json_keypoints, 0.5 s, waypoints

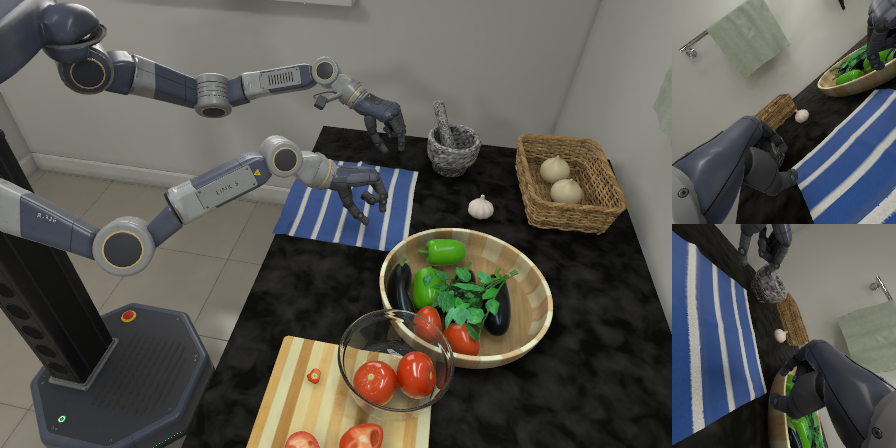R 730 107 85, 49 -14 -86, 66 71 26, 16, tips 15 25 125, 15 69 125, 7 43 74, -10 40 66, -22 39 59. L 738 358 82, 41 -16 -90, -86 26 -44, 17, tips 15 -24 125, 15 -69 126, 6 -43 74, -10 -40 66, -21 -39 59. Camera 806 -631 734, -15 72 -68, 98 21 1
{"right": {"points": [671.0, 123.9, 188.1, 717.6, 94.1, 80.1, 741.6, 119.8, 89.5], "thumb": [14.6, 24.5, 124.7], "index": [15.3, 68.6, 125.3], "middle": [6.6, 43.3, 73.9], "ring": [-9.9, 40.2, 66.0], "little": [-21.6, 39.2, 59.4]}, "left": {"points": [688.0, 377.4, 189.4, 721.9, 363.2, 73.6, 753.7, 353.7, 90.0], "thumb": [15.0, -24.2, 124.6], "index": [15.2, -69.1, 125.5], "middle": [6.2, -43.3, 73.9], "ring": [-9.9, -40.3, 66.2], "little": [-21.2, -39.3, 59.3]}}

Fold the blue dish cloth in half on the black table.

{"right": {"points": [667.2, 117.0, 199.6, 668.0, 100.8, 79.3, 703.4, 109.9, 84.0], "thumb": [15.1, 23.9, 124.7], "index": [15.2, 68.8, 125.3], "middle": [6.5, 43.2, 73.9], "little": [-21.1, 39.1, 59.2]}, "left": {"points": [666.2, 363.2, 198.2, 665.3, 360.4, 76.9, 701.7, 357.1, 82.3], "thumb": [14.8, -23.7, 124.6], "index": [15.0, -69.0, 125.5], "ring": [-9.9, -40.3, 66.0], "little": [-20.9, -39.3, 59.3]}}
